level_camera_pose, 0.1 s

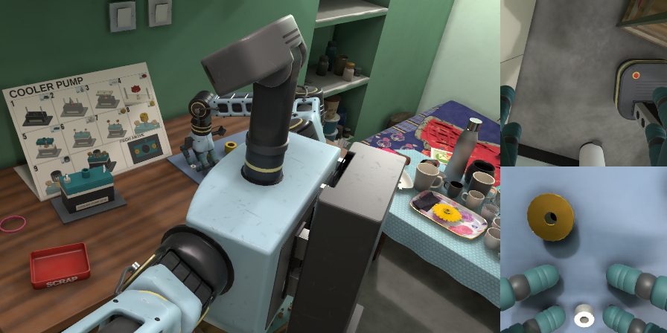R -72 810 1204, 0 100 1, 64 1 -77, 32, tips 18 -25 109, 19 24 109, -19 23 109, -19 -22 109. L -400 590 313, 0 100 0, 44 0 90, 112, tips 19 66 131, 19 -66 131, -19 -66 131, -19 66 131. Base. Camera 811, 6 55 84, 99 -11 0
R482703551500600501564501423032t500500500i500500500m500500500r500500500 L400647328500600500544500590112t500500500i500500500m500500500r500500500 B500500500

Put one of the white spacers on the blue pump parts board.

R482700551500600501564501423025t500504498i500495498m500495498r500505498
